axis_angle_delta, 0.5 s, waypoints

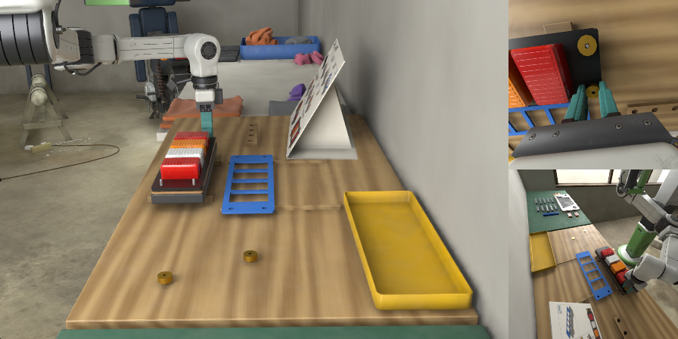R 489 552 75, 0 0 -100, -25 97 0, 24. Base. Camera 937 -939 533, -20 92 -35, 98 20 -3

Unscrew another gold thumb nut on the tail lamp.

position: 0.0 0.1 -0.1; rotation: 0.00 0.00 1.00 68.7; gripper: 0.0
base: 0.0 0.0 0.0
